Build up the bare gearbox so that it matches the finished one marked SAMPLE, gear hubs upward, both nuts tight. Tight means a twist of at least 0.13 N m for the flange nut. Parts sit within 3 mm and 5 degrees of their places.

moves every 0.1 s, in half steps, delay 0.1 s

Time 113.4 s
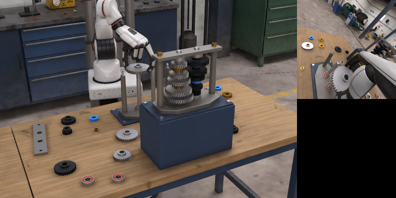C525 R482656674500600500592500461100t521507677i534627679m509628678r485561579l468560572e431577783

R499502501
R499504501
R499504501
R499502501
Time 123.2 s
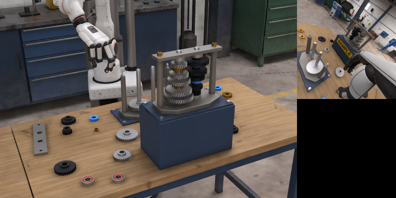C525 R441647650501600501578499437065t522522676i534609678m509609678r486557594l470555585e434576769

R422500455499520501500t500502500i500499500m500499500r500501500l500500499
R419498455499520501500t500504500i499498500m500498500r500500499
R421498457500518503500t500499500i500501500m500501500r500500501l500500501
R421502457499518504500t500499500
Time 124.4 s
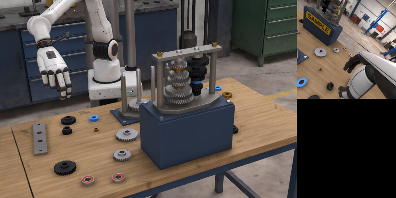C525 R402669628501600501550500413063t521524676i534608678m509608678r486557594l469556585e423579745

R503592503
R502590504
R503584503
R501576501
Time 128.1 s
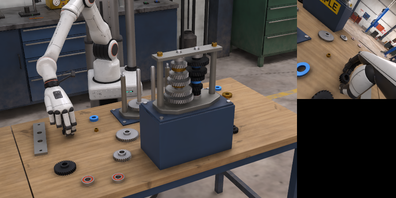C525 R402712628500600500550500413039t522535676i534596678m509596678r486557594l469556585e417586731

Rt500499500i500495500m500500499
Rt501511497i499495498m499494497r500500498l501500498
Rt502524492i498488496m499486495r500500496l501500496
Rt502526492r500500496l501501496
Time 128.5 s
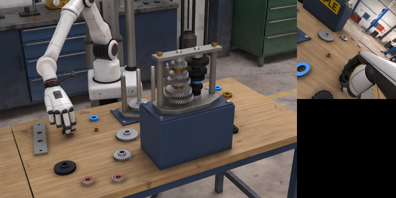C525 R402712628500600500550500413031t522538677i534590678m509592677r486557594l470556585e417586731

Ri498488497m500487496r500500496l501501496
Rr500500496l501501496
Rr500501496
Rt502523493i498488496r500501496l500501497
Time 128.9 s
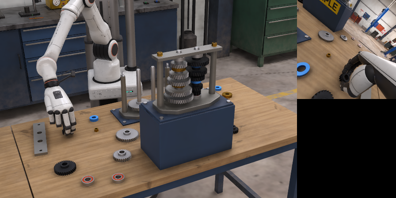C525 R402712628500600500550500413029t522540676i534590678m509591678r486557588l470557579e417586731

Rm500488495r500501496l500501497
Rt501522494i498489497m500488496r500501496l500501497
hold
Rm499489496r500501497l500501497
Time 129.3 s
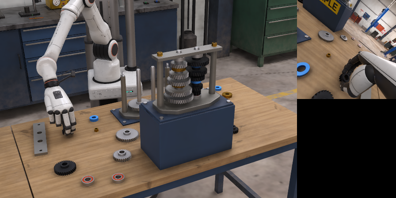C525 R402712628500600500550500413029t522540676i534589678m509591678r486558583l470558575e417586731

Rt502521494i498490497r499502498
R500496503t502520495r499502498
R500484503m500490496r499502499
R500468503
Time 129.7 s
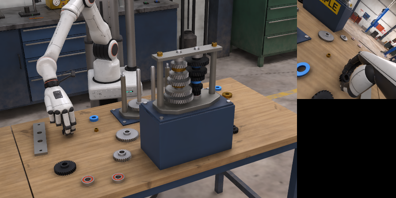C525 R402712629500600500550500413029t521540676i533589678m508591678r486560580l469559572e417586731

R500446500t502522494m500489496r500501499
R500432500t502520494i499490497
R501418501t502523493i499489496
R501410501t502526492i498488496m500487495
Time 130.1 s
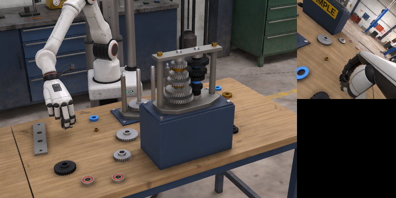C525 R402702628500600499550500413029t521540676i534589678m508591678r486561579l469559572e419583735

R500406503500500500500t503527492i498487496
R500404503m500486495
R500404503
R500404500i497487496
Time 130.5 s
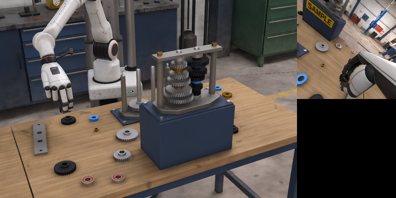C525 R402682629500600499550499413028t521540676i534589678m509591678r486561579l469559572e422580743

R501406501
R504404504
R518410510501496499500
R532418518501492499500
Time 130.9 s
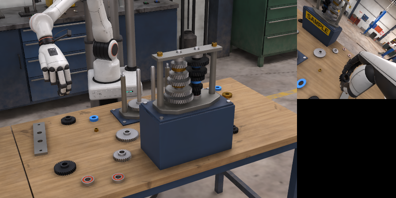C525 R403662629500600499549499413028t521540676i534589678m509591678r486561579l469559572e425578749

R551436529500488500500t503525492i498488496m499487495
R567456536500486500500
R578478542503486500500
R582490546503484500500
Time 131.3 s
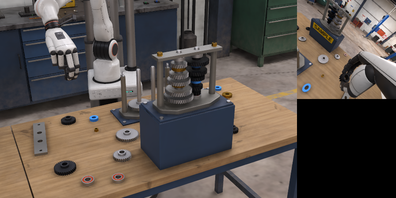C525 R413648634500600499556499417028t521540676i534589678m509591678r486561579l469559572e429577756

R582496549501482499500
R582498549500482497500t503526492i498487496m500486494
R581498547501482499500
R581498545501482499500
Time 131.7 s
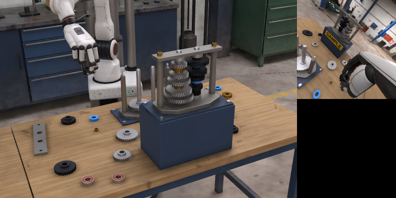C525 R431647645500600499566499425028t521541676i534589678m509591678r486561579l469559572e433576767

R582498546501480499500
R581498547501480499500
R579498546501480499500
R578498545501482496500
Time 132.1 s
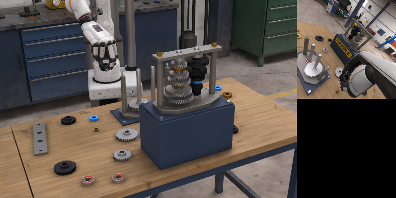C525 R449647654499600499576500435028t522540676i534589678m509591678r486561579l469559572e435576775

R578498545501482496500
R581498545501482499500
R581500545501484499500
R582498546501484496500
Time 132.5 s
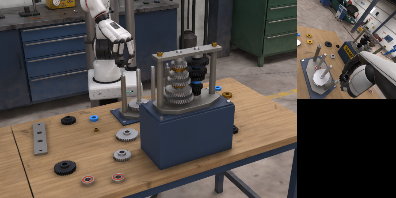C525 R467647664499600499584500446028t522541676i534589678m509591678r486561579l469559572e434576782

R579498546501486496500
R578500545500486497500
R575502542500488497500
R568506538501492499500
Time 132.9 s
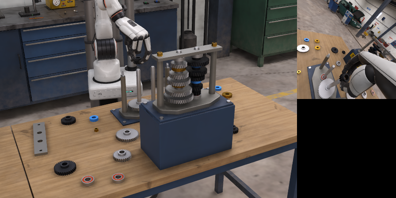C525 R485647674499600499590500456028t522541676i534589678m509591678r486561579l469559572e430577785

R554512532
R543516524
R525520514
R510522506
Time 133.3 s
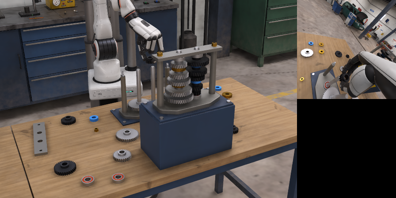C525 R497650681499600500591501459028t522541676i534589678m509591678r486561579l469559572e427577786

R501512501
R500502500500500497500
hold
hold
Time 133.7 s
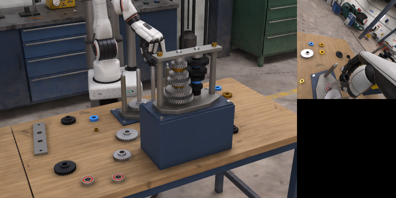C525 R499653682500600500591500459028t522541676i534589678m509591678r486561579l469559572e427577786

hold
hold
R499500499
R497500497
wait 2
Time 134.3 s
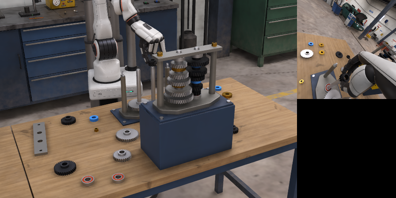C525 R499653681500600500591500459028t522541676i534589678m509591678r486561579l469559572e427577785

hold
R499500501
R500502503500498500500
R500506503
R500508500
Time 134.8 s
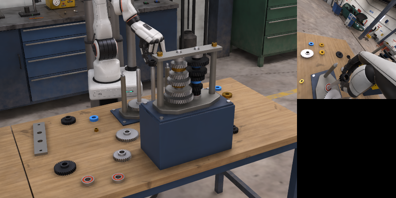C525 R499654682500600500592500460028t522541676i534589678m509591678r486561579l469559572e427577785

R500508500
R500506500
R499506501
R497508500
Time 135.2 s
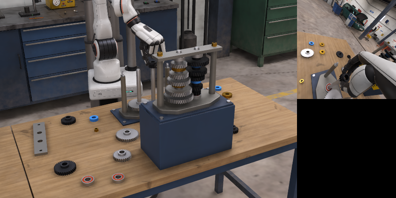C525 R499656681500600500592500460028t522541676i534589678m509591678r486561579l469559572e427577785

R497508500
R499508501
R499508501
R499508499
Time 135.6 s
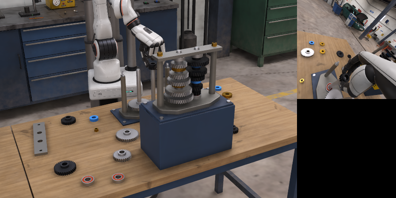C525 R499658682500600500592500460028t522541676i534589678m509591678r486561579l469559572e427577785

R499508499
R499508501
R499508501
R499508501
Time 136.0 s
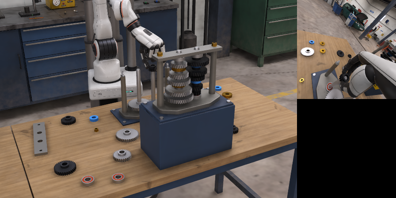C525 R499660682500600500592500460028t522541676i534589678m509591678r486561579l469559572e427577784

R499508499
R499510499i497486496
R499510501
R499510501
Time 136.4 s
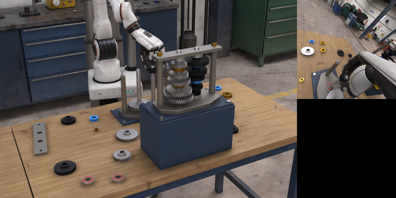C525 R499662681500600500592500460028t522540676i534589678m509591678r486561579l469559572e428577784

R499508501
R499510499
R499510499
R497510500
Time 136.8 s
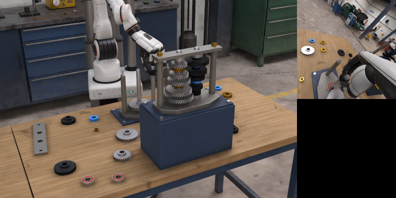C525 R499665681500600500592500460028t522540676i534589678m509590678r486561579l469559572e428577783

R499508501t502525492i497487495m500488495
R500508500
R500510500
R497510500t503528492i498486496m499486495
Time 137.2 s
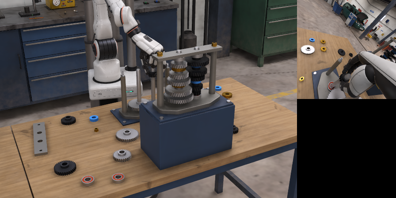C525 R499667681500600500592500460028t522540676i533589677m509590677r486561579l469559572e428577783

R497510500t503530490i498485495m499485494
R497510500
R499510501t503529491m500486494
R499510501t503528491
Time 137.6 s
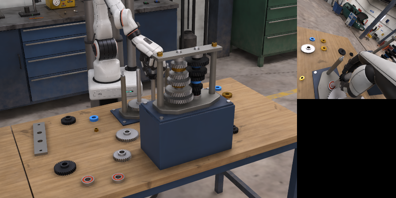C525 R499670682500600500592500460028t522541676i534589678m509590678r486561579l469559572e428577782

R499510501
R499510501t502527492i497486496m500487495
R499510501
R499510501t502526492
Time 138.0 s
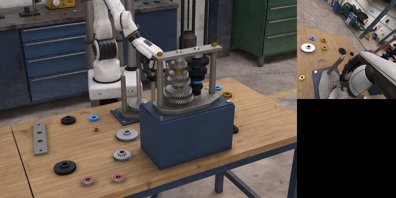C525 R499672682500600500592500460028t522540676i534589678m509591678r486561579l469559572e429577782

R500510500t503525492i498487495
R500510500t503525493i498487496
R499508501m499488496
R499508501
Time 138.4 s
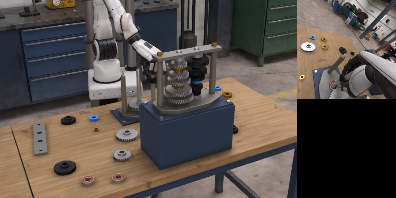C525 R499675682500600500592500460028t521540676i534589678m509590678r486561579l469559572e429576780

R497510500
R497510500
R500510500
R500510500t502523493i497488496
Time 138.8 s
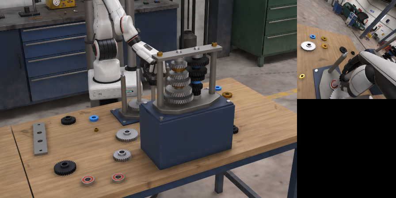C525 R499677682500600500592500460028t521540676i534589678m508591678r486561579l469559572e429576780

R499510501m500489495
R497508500
R497508500
R499510501t503524493m500488496
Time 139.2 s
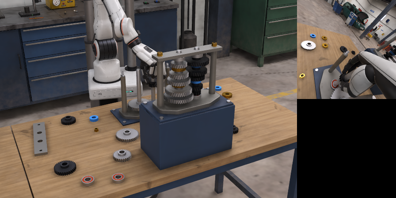C525 R499680682500600500592500460028t521540676i533589678m508590678r486561579l469559572e430576779

R499510501
R497510500
R497510500
R499506501
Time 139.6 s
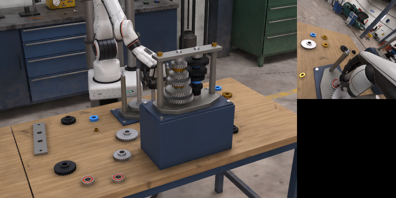C525 R499683682500600500592500460028t522540676i533589678m509591678r486561579l469559572e430576778

R499502501
hold
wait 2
Rt501512497i499494498m500494498
Rt500499500i500499500m500499500
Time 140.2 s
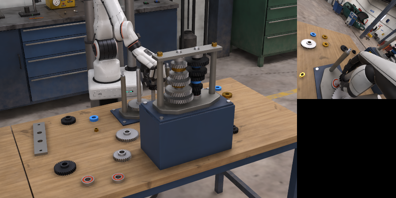C525 R499683682500600500592500460028t522540676i533589678m509591678r486561579l469559572e430576777

Ri500501500m500501500
Rt500499500i500502500m500502500
Rt500499500i500502500m500502500
Rt500497500i500504500m500504500r500499501l500499501
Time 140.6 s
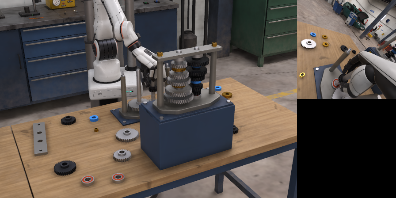C525 R499683682500600500592500460032t521538676i533591678m509593678r486561579l469559572e430576777

Rt500492500i500510500m500509500r500498506l500498505
Rt500492500i500511500m500509499r500498505l501496506
Rr500498509l501498507
hold
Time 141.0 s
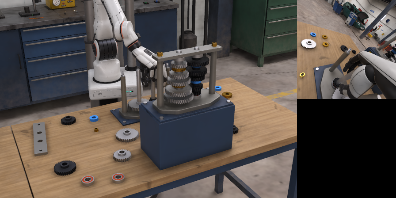C525 R499683682500600500592500460050t521530676i533602678m509602678r486559585l469556577e430576777

Rr500499506l501500503
Rl501500502
Rr500500503l500500503
Rl500500503
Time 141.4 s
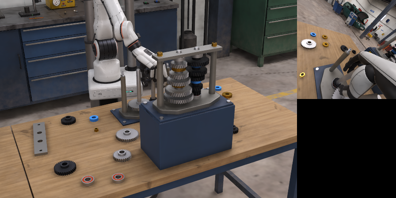C525 R499683682500600500592500460053t521529676i533604678m509603678r486557592l470555582e430576777

R499492499
R499480499
R500464500
R500452500
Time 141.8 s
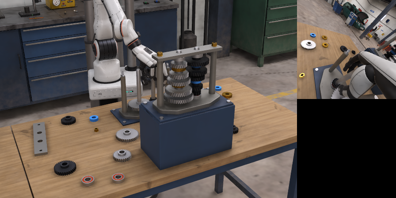C525 R499680681500600500592500460053t521529676i533604678m509603678r486557594l470555584e430576778

R500440500
R497430500
R497424500
R499424499
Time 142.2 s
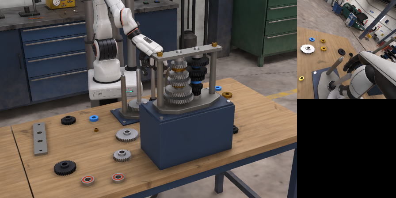C525 R499667682501600499592499460053t521529676i533604678m509603678r486557594l470555584e428577783

R499426499
R497430500
R497448500
hold
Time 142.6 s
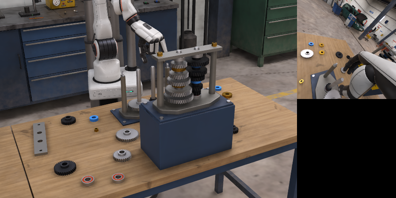C525 R499651681501600499592499460053t521529676i533604678m509603678r486557594l470555584e427577786

R500496500
hold
hold
R489496477t500494500i500506500m500506500
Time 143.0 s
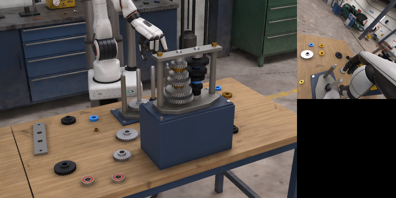C525 R499650681500600500592500460053t521529676i533604678m509603678r486557594l470555584e427577786

R477492450t500489500i500511500m500512500
R467492431t500484500i500515500m500516500
R464492423t500483500i500516500m500517500
R462494419t500483500i500517500m500517500
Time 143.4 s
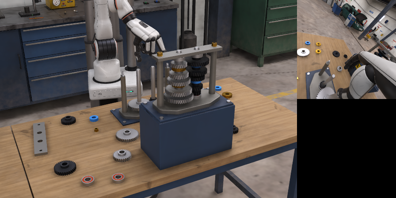C525 R494648670501600500592499460081t521515676i534618678m509618678r486557594l470555584e431576779

R461496417t500483500i500517500m500517500
R461496420
R462496419
R462498419
